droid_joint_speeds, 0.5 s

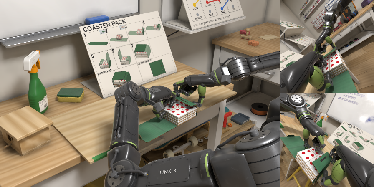R joints 87 51 -96 117 40 -37 67, 514 -73 49, 23 32 -92, 84 41 36, 31, tips 15 16 107, 16 78 107, 6 44 74, -10 40 66, -21 39 60. L joints 55 27 -46 86 98 -62 -46, 517 6 38, 6 -43 -90, -12 89 -43, 12, tips 17 -28 106, 17 -67 108, 6 -43 74, -10 -40 66, -22 -39 60. Torso joints 279. Base. Camera -166 672 615, 69 -55 -47, -62 -78 0

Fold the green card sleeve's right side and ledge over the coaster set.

[-0.03, 0.01, 0.04, 0.02, -0.02, -0.09, 0.11, 0.68, 0.000, 0.000, 0.000, 0.000, 0.000, 0.000, 0.000, 0.000, 0.000, 0.000, 0.000, 0.000, 0.000, 0.000, 0.000, 0.00, 0.00, 0.00, 0.00, 0.00, 0.00, 0.00, 0.86, 0.000, 0.000, 0.000, -0.001, -0.002, -0.002, 0.000, 0.000, 0.000, 0.000, 0.000, 0.000, 0.000, 0.000, 0.000, 0.000, 0.000, 0.000, 0.000]
